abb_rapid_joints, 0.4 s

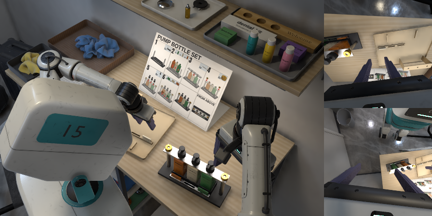R joints 142 33 -100 80 131 -115 52, 395 -194 470, 0 0 -100, 0 100 0, 128. L joints 116 66 -109 131 -99 86 -91, 415 296 182, 31 13 -94, -42 91 -1, 49. Torso joints 376. Base. Camera 16 -464 1226, 35 57 -74, 84 -54 -1
T_ROB_R: MoveAbsJ [141.8,33.5,-100.4,80.1,130.9,-114.9,52.1], vmax, fine, tool0;
T_ROB_R: g_MoveTo 128.0;
T_ROB_L: MoveAbsJ [116.1,66.4,-109.1,130.9,-98.7,86.0,-91.1], vmax, fine, tool0;
T_ROB_L: g_MoveTo 48.8;
Set_torso [375.9];
Set_base [0.0,0.0,0.0];

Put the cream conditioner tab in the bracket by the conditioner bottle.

T_ROB_R: MoveAbsJ [141.8,33.5,-100.4,80.3,130.8,-114.9,52.2], vmax, fine, tool0;
T_ROB_L: MoveAbsJ [104.3,71.5,-116.5,131.3,-115.6,76.1,-90.6], vmax, fine, tool0;
Set_base [0.1,0.0,0.0];
